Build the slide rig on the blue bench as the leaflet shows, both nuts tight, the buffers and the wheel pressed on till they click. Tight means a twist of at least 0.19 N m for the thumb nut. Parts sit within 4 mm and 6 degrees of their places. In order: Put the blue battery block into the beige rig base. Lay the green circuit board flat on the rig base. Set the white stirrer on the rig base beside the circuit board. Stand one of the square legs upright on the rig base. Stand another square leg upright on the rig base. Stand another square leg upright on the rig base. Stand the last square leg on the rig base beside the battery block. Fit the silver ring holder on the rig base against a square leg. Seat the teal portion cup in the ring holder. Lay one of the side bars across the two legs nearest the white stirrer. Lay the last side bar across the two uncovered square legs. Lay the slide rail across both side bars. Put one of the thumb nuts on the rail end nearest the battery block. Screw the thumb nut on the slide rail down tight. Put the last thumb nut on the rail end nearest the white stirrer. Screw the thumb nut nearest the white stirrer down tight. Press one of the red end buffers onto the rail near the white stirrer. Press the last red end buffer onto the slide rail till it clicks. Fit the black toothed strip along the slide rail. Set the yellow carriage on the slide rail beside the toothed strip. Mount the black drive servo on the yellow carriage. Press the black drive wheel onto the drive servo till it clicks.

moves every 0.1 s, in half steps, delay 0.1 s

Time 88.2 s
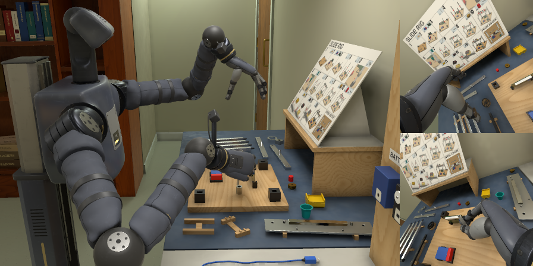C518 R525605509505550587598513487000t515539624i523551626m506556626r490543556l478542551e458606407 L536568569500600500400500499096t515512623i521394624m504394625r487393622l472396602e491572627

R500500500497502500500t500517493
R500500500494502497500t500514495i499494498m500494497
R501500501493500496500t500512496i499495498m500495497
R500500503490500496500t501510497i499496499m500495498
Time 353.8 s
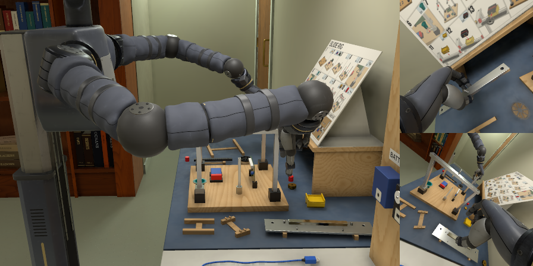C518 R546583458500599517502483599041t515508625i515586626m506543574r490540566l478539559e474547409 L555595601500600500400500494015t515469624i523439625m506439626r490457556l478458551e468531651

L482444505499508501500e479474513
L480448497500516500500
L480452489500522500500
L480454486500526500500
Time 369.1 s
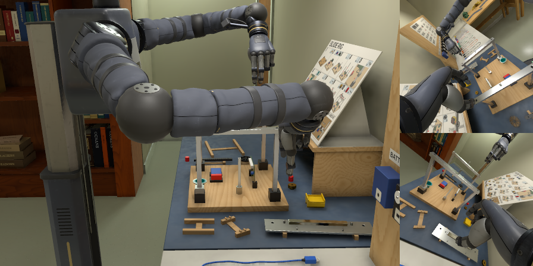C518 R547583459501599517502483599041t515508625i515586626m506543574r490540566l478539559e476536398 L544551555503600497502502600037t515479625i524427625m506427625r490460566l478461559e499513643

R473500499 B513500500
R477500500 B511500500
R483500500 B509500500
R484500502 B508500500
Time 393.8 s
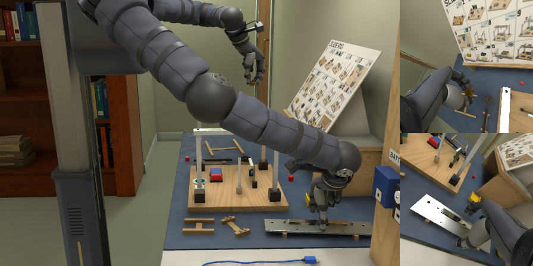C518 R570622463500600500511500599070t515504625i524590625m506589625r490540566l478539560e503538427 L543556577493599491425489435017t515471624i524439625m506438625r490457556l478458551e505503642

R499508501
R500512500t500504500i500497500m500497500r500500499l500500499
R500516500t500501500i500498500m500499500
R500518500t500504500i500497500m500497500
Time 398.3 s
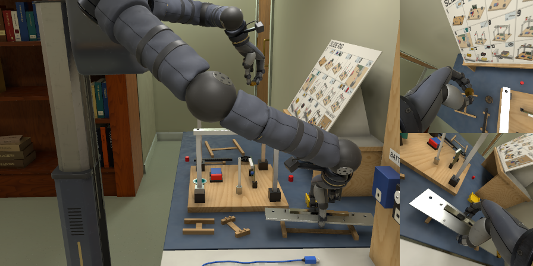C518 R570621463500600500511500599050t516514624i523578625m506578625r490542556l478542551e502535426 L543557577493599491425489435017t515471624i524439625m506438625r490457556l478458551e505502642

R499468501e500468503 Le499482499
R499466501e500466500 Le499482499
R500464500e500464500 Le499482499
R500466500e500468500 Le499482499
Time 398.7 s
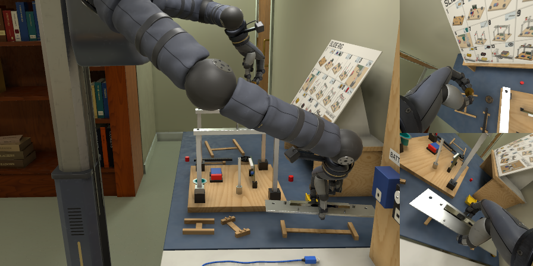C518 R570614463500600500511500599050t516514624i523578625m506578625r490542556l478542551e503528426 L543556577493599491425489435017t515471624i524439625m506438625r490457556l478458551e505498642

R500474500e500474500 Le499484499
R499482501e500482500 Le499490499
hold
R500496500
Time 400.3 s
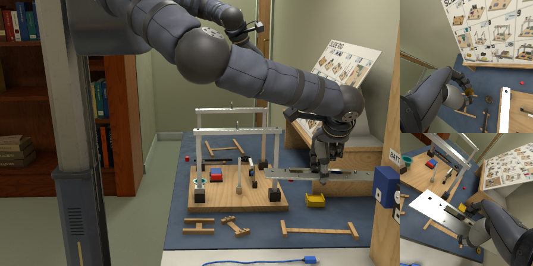C518 R568590463500600499512501599050t515514624i523578625m506578625r490543556l478542551e498514414 L543557577493599491425489435017t515471624i524439625m506438625r490457556l478458551e505496642

R489442509500508500500e487470473
R489442506500508500500e485472475
R489440503501510501500e485472475
R489442506501510501500
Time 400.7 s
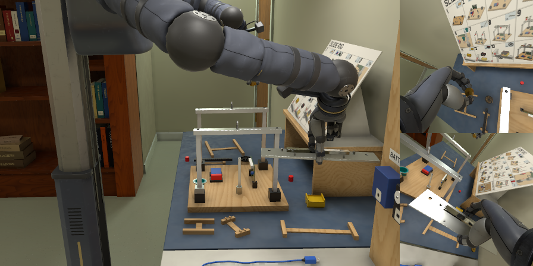C518 R566577465500600499518501598050t515514624i523578625m506578625r490543556l478542551e495508408 L543557577493599491425489435017t515471624i524439625m506438625r490457556l478458551e505496642

R487446507500510500500
R485454513500512500500
R480462520500516500500
R476474527500520500500
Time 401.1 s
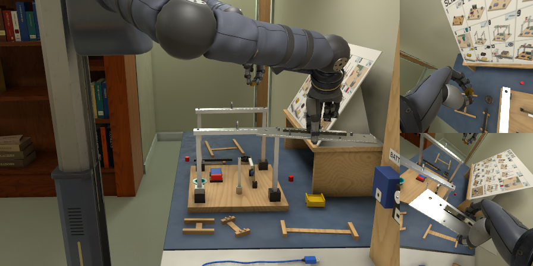C518 R563567467500600499527501596050t515514624i523578625m506578625r490543556l478542551e491503404 L543557577493599491425489435017t515471624i524439625m506438625r490457556l478458551e505496642

R474484533500524500500
R472488534500526500500
R475488534500526500500
R474488536500526500500
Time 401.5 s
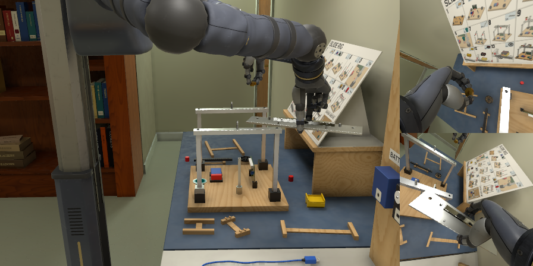C518 R557564474500600499544501590050t515514624i523578625m506578625r490543556l478542551e488502402 L543557577493599491425489435017t515471624i524439625m506438625r490457556l478458551e505496642

R472486537500526500500
R474486539500526500500
R474488536500528500500
R474488536500528500500
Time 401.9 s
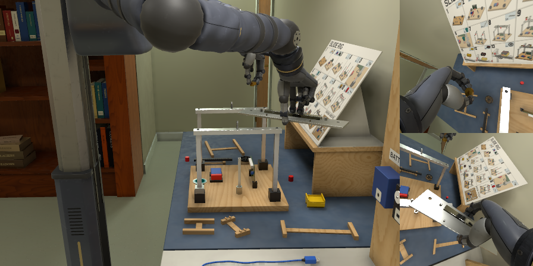C518 R551561482500600498561501579049t515514624i523578625m506578625r490543556l478542551e488502401 L543557577493599491425489435017t515471624i524439625m506438625r490457556l478458551e505496642

R472488537500526500500t503523496e511506508
R471490541500526500500
R468494544500526500500
R468498544500526500500
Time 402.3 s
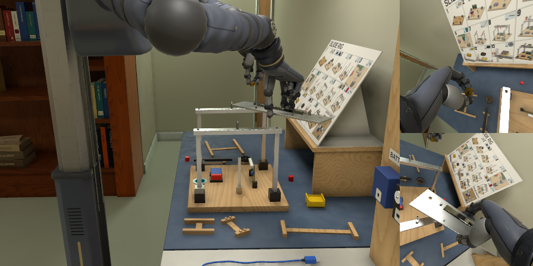C518 R545559490500600498576501565049t516514624i523578625m506578625r490543556l478542551e490505404 L543557577493599491425489435017t515471624i524439625m506438625r490457556l478458551e505496642

R471500544500526500500
R471502544500528500500
R470502546499528501500
R470502549499526501500
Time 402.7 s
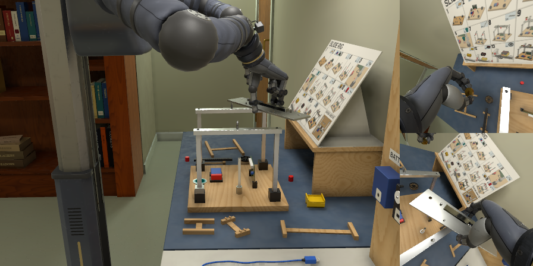C518 R539560499500600498588501548049t516514624i523578625m506578625r490543556l478542551e496513412 L543556577493599491425489435017t515471624i524439625m506438625r490457556l478458551e505496642

R471504550499526499500
R467504549499526499500
R465502547500526500500
R468502547500526500500t500523496
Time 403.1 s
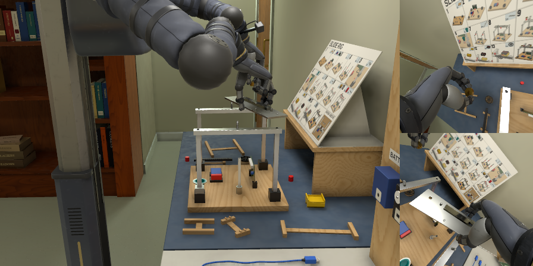C518 R532561510500600498595501530049t516514624i523578625m506578625r490543556l478542551e502524425 L543557577493599491425489435017t515471624i524439625m506438625r490457556l478458551e505496642

R470504549499526501500
R470508549499524501500e521536579
R470510546499522499500e515532576
R474512539499520499500e505530566
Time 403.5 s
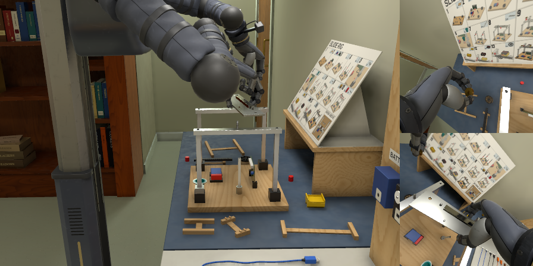C518 R525562520499600498599501511049t515514624i523578625m506578625r490543556l478542551e506532441 L543556577493599491425489435017t515471624i524439625m506438625r490457556l478458551e505496642

R478512531500516500500e499526552
R483508523500510500500 L499498499
R489506514499506501500
R496502507
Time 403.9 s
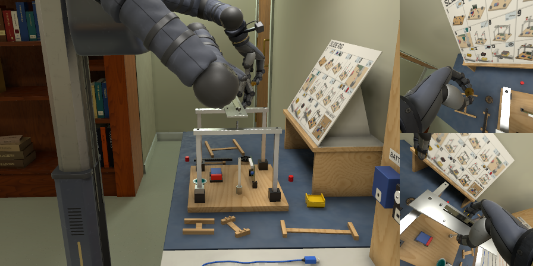C518 R521565527499600498600501500049t515514624i523578625m506578625r490543556l478542551e506536450 L543556577493599491425489435017t515471624i524439625m506438625r490457556l478458551e505496642

R497500503500502500500
hold
hold
R500500500
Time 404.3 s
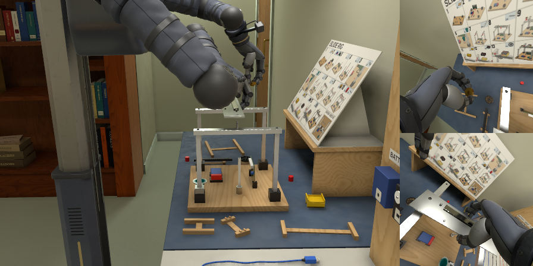C518 R520565527499600497600501499049t515514624i523578625m506578625r490543556l478542551e506537451 L543556577493599491425489435017t515471624i524439625m506438625r490457556l478458551e505496642

R500502500
R500504500503500500500
R500506500
R499506499503500500500
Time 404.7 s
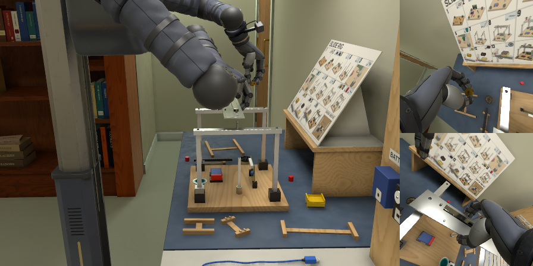C518 R521566527499600498600501499049t515514624i523578625m506578625r490543556l478542551e505537450 L543556577493599491425489435017t515471624i524439625m506438625r490457556l478458551e505496642

R499504499501500501500
R500502500501500501500
R500502500
hold
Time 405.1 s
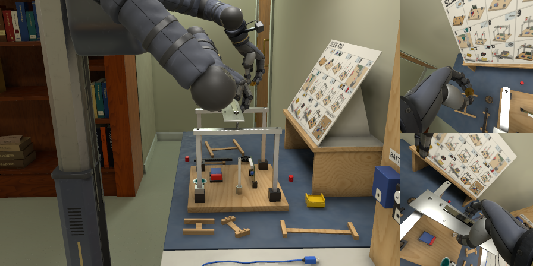C518 R520567527498600500600502499049t515514624i523578625m506578625r490543556l478542551e504538449 L543556577493599491425489435017t515471624i524439625m506438625r490457556l478458551e505496642

hold
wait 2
R499500501
R500504500
R499506499500502500500
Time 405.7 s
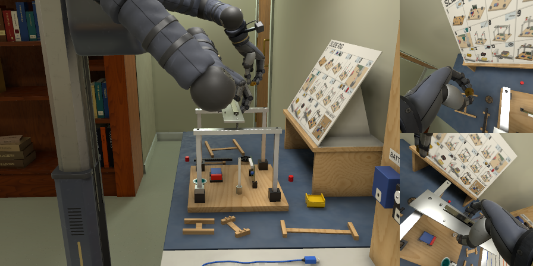C518 R520568528498600500600502499049t515514624i523578625m506578625r490543556l478542551e504538449 L543556577493599491425489435017t515471624i524439625m506438625r490457556l478458551e505496642

R499504499
R500504500
R500504500
R500504500
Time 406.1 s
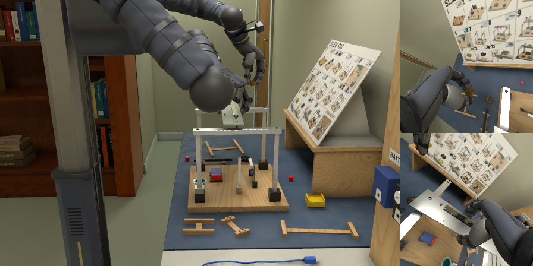C518 R520569527498600500600502498049t515514624i523578625m506578625r490543556l478542551e504538449 L543556577493599491425489435017t515471624i524439625m506438625r490457556l478458551e505496642

hold
R499500501
hold
hold
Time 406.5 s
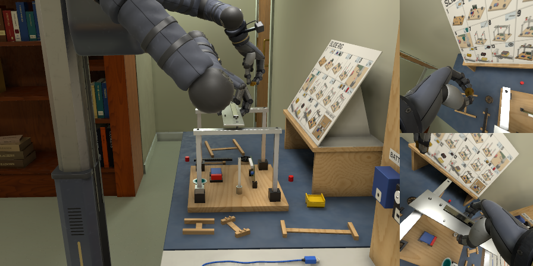C518 R520570528498600500600502498049t515514624i523578625m506578625r490543556l478542551e503539449 L543556577493599491425489435017t515471624i524439625m506438625r490457556l478458551e505496642

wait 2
R499500499
R499504499
R500506500
R500506500
R500506500
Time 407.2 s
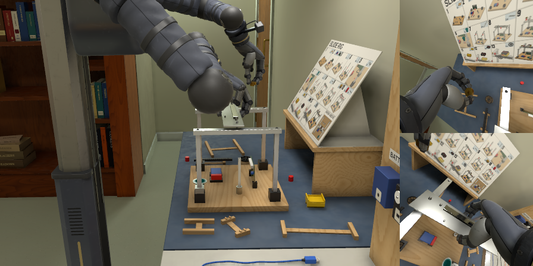C518 R520571528498600500600502498049t515514624i523578625m506578625r490543556l478542551e503539449 L543556577493599491425489435017t515471624i524439625m506438625r490457556l478458551e505496642

R500506500
R500506500
R500504500
R499504499
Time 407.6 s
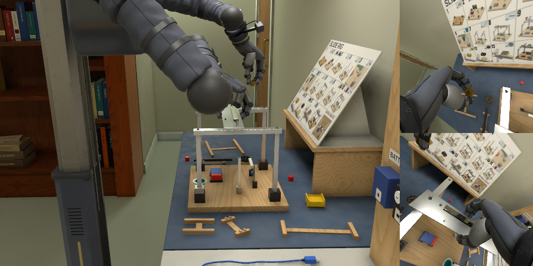C518 R521573528498600500600502498049t515514624i523578625m506578625r490543556l478542551e502539449 L543556577493599491425489435017t515471624i524439625m506438625r490457556l478458551e505496642

hold
R500500500
hold
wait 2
R500502500t501512499i500495500m500494499
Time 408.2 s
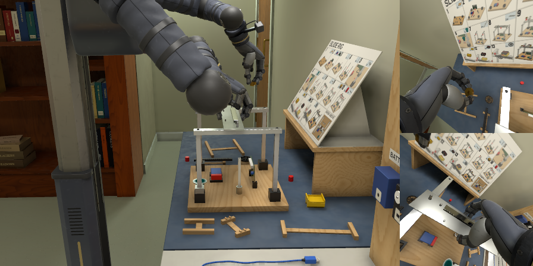C518 R521573527498600500600502498049t515514624i523578625m506578625r490543556l478542551e502539449 L543556577493599491425489435017t515471624i524439625m506438625r490457556l478458551e505496642

Rt500501500i500499500m500499500
R499500499t500499500i500501500m500502500
Rt500498500i500503500m500503500
Rt500497500i500504500m500504500
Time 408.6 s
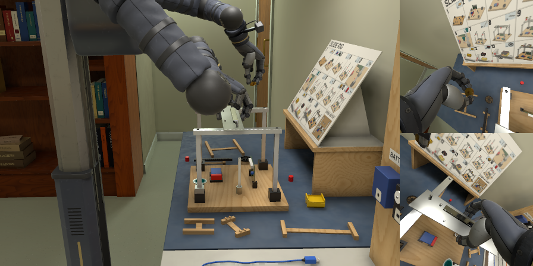C518 R521574527498600500600502498054t515511625i524580625m506580625r490543556l478542551e502539448 L543556577493599491425489435017t515471624i524439625m506438625r490457556l478458551e505496642

Rt500493500i500508500m500507500r500499502l500499501
Ri500507500m500507500r500498506l501497503
Rt500497500r500498506l500499504
Rr500498504l500499503
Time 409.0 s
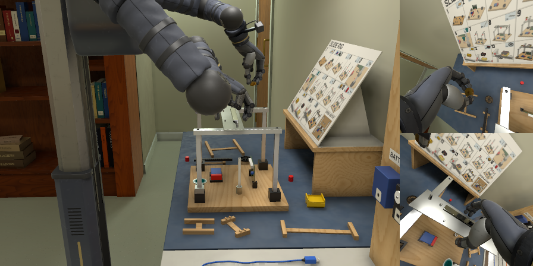C518 R521574527498600500600502498068t515505625i524588625m506588625r490541561l479540554e502539448 L543556577493599491425489435017t515471624i524439625m506438625r490457556l478458551e505496642

Rr500499503l500501504
Rl500500503
Rr500500502
Rr500500502l500500501
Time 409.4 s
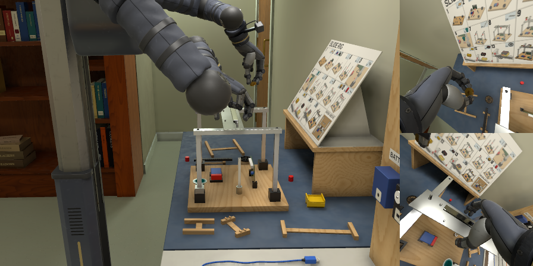C518 R521574527498600500600502498068t515505625i524588625m506588625r490540565l478540558e502539448 L543556577493599491425489435017t515471624i524439625m506438625r490457556l478458551e505496642

Rr500501502l501499502
hold
R500492500
R501480499
R501464499500498500500e516486501
R503450497e521480504
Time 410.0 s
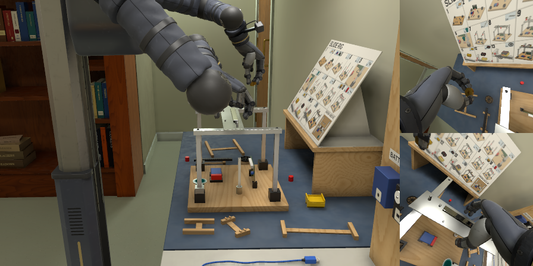C518 R521572527498600500600502498068t515505625i524588625m506588625r490540566l479539560e503539449 L543556577493599491425489435017t515471624i524439625m506438625r490457556l478458551e505496642

R510450484500492500500t500502500i500499500m500499500
R521468464500482500500t500508500i500496500m500496500r500500499l500500499
R532482447501474499500t500501500i500499500m500499500r499500500l499500500
R535488442501472499500t500507500i500496500m500495500r500500499l500500499 Lt503491498m500503498
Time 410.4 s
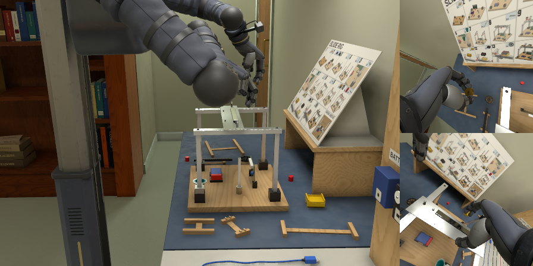C518 R524562522498600500600502508061t515509625i524586625m506586625r490540565l479539559e505531439 L543556577493599491425489435017t515471624i524439625m506438625r490457556l478458551e505496642

R535486442501472499500t500499500i500499500m500499500r500500501l500500501
R535486444500474500500t500505500i500497500m500497500r501500500l501500500
R533486446500474500500t500499500i500499500m500499500r500500501
R533486446501472499500t500504500i500497500m500497500r500500499e469442425
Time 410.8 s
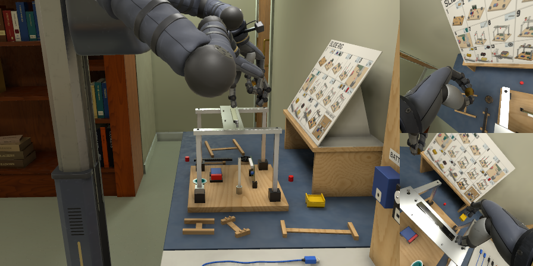C518 R532559510499600499596501528056t515512625i524583625m506583625r491540566l479539559e500521421 L543556576493599491425489435017t516471624i524439625m506439624r490457556l478458551e505496642

R533492446503472497500t500499500i500499500m500499500r499500500e464444428
R532504444503472497500t500504500i500498500m500498500e457452438
R529512444503470497500t500500499m500499500r500500501 Lt500490498m500501500
R530512446503468497500
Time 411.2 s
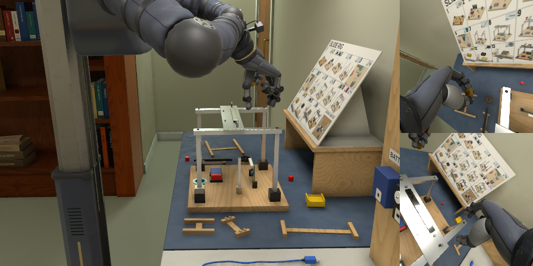C518 R539559498500600500587499549052t515514625i524581625m506581625r490540566l479539559e492510407 L543556577493599491425489435017t516471624i524439625m506439624r490457556l478458551e505496642

R535512447503468497500t500499500i500499500m500499500
R535510447504470496500
R533510446504470496500t500503500i500499500m500499500
R533512446503470497500t500508500i500497500m500497500r500500498l500500499
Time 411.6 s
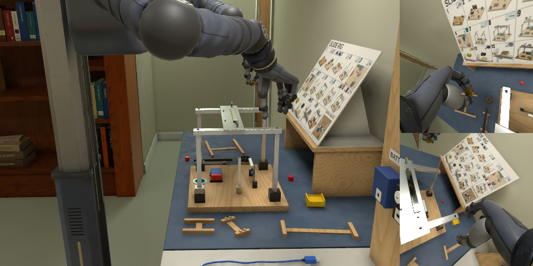C518 R546561486503600503573496568052t515513624i524580625m506580625r490540566l479539559e485502400 L543556577493599491425489435017t515471625i524439625m506438625r490457556l478458551e505496642

R533512446503470497500t500503500i500498500m500498500r500500499l500500501
R533512446503468497500t500508499i500495499m500495499r500500498l500500499
R532518450504470496500t500498500i500499500m500499500r500500501l500500501
R529526456504472496500
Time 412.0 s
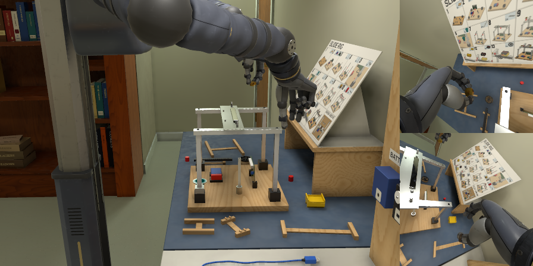C518 R554564475504600506556493583040t515521624i524576625m506576625r490540565l479539559e484499399 L543556577493599491425489435017t515471625i524439625m506438625r490457556l478458551e505496642

R528538463503474497500i500501500
R528550468504476499500
R527552476506478497500t499500500i500499500m500499500
R522546480504480496500t500501500 Lt503491497m500502499
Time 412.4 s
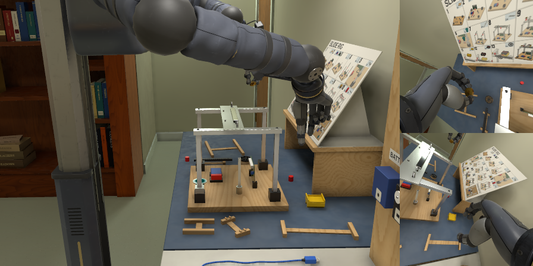C518 R560573467504599510540489591045t515517624i524577625m506577625r490540566l479539560e487506402 L543556577493599491425489435017t515471625i524439625m506438625r490457556l478458551e505496642

R518534484503486497500
R514522488501490499500
R507512493
R503504497500498500500
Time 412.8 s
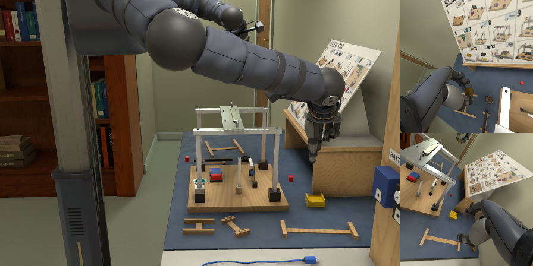C518 R564580464504599513530486594044t515517624i524576625m506576625r490540566l479539560e489510406 L543556577493599491425489435017t516471624i524439625m506439625r490457556l478458551e505496642

hold
hold
L491500492
L483502483
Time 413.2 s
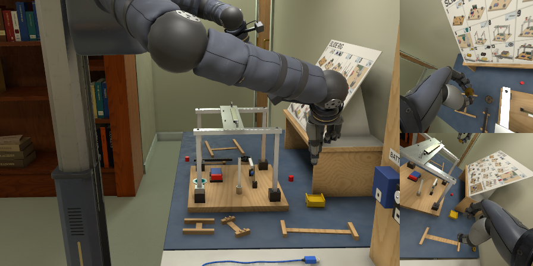C518 R564580464504599513530486594044t515518624i524576625m506576625r490540566l479539560e489510406 L543556577493599491425489435017t516471624i524439625m506439625r490457556l478458551e505496641

L476506473t501491499
L468508467
L467508462
L466506464
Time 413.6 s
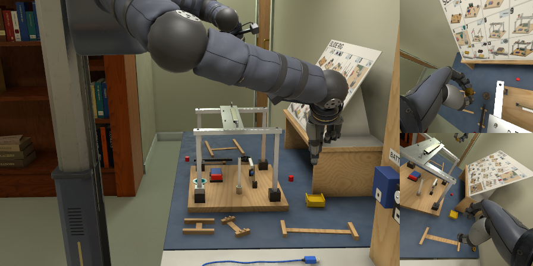C518 R564580464504599513530486594044t515518624i524576625m506576625r490540566l479539560e489510406 L537558570493599491425489435018t516472625i524440625m506439625r490457556l478458551e508500636

L464506465
L463506467e524502467
L464508465e529490464
L470508465e531488460
